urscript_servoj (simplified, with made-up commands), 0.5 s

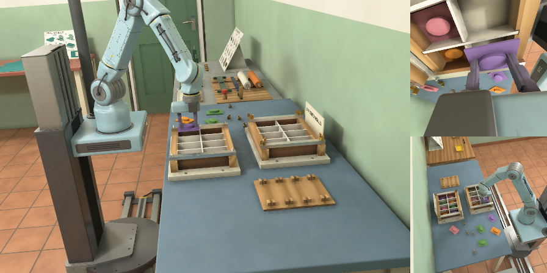R joints 28 26 -9 120 -2 39 38, 409 -242 99, 1 1 -100, -100 0 -1, 45. Torso joints 530. Base. Camera 404 -1569 603, 3 92 -39, 100 -6 -7
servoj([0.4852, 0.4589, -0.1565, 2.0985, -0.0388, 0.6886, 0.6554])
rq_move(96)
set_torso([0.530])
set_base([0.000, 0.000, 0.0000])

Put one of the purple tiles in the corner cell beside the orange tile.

servoj([0.4874, 0.4792, -0.1536, 2.1052, -0.0239, 0.6578, 0.6600])
rq_move(128)
